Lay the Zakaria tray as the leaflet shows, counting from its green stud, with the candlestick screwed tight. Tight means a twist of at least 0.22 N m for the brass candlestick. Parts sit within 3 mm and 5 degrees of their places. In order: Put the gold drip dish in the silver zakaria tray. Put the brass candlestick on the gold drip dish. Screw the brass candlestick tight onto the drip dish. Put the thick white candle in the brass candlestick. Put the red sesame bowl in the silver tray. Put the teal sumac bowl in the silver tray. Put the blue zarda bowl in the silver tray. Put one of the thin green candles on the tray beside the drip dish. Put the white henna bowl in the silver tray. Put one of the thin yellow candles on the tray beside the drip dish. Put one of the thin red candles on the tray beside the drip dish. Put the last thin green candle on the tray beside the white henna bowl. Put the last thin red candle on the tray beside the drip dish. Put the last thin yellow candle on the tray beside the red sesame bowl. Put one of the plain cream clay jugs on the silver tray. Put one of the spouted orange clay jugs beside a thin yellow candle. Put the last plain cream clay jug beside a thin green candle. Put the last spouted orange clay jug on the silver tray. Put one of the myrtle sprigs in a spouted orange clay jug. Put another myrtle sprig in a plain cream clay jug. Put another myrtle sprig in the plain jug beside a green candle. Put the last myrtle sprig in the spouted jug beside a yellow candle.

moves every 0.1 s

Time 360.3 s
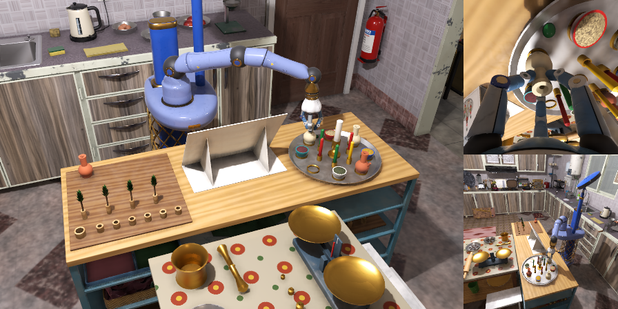C536 R589776675507599491569489428018t500482646i515509647m486508646e507699700

R501504498
R501504499
R500504500
R499499500t501511495m517494492
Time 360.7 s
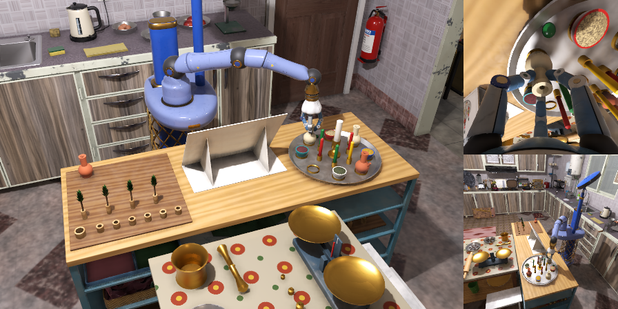C536 R590777675507599491569489428018t500482646i515508647m486508646e507700700

hold
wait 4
Rt501508497i485492492m513496494
Rt500503499i495497498m505499498
Rt500499500i501500500m499500500
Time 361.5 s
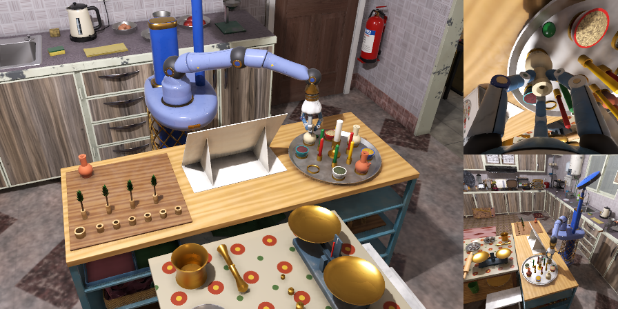C536 R590777675507599491569489428019t500482647i516509647m486509647e507700700

Rt500499500i501501500m499501500
Rt500498500i501501500m498501500
Rt500498500i501501500
Rt500494499i505503499m494504499
Rt500488499i509506499m490506500
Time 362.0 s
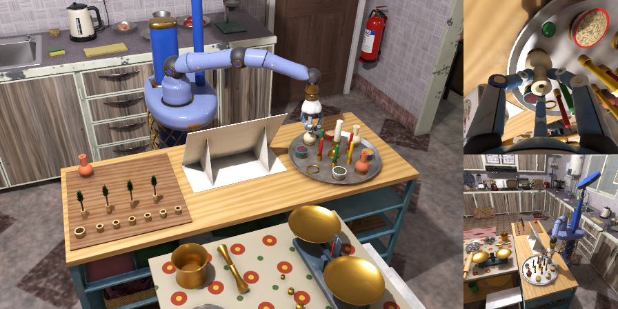C536 R590777675507599491569489428026t500478647i519510647m483510647e507700700

Rm490506500
R500500500t500495500
hold
hold
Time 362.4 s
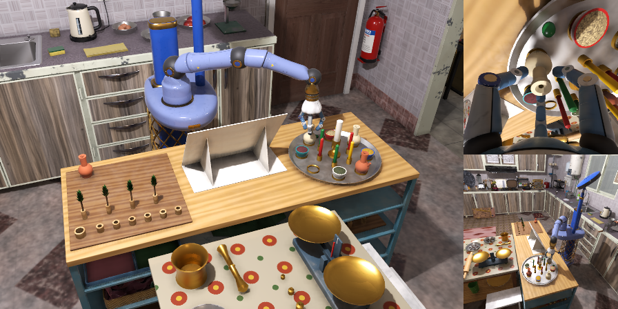C536 R590777675507599491569489428046t500469646i527515647m473516647e507700700

R500499500
R499493500
R499486500
R496476499
